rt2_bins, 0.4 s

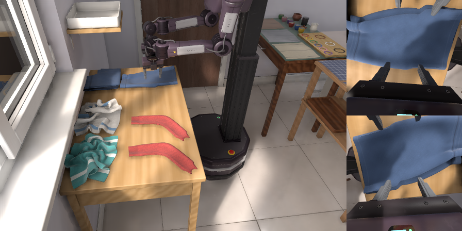R 428 -72 826, 0 16 -99, 100 -1 0, 69. L 429 74 825, 3 -17 -98, -99 -10 -1, 72. Base. Camera 447 1342 1577, -8 -77 -64, -99 10 0

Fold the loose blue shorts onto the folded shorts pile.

0 128 129 128 129 128 131 94 126 127 128 128 130 113 81 128 128 128
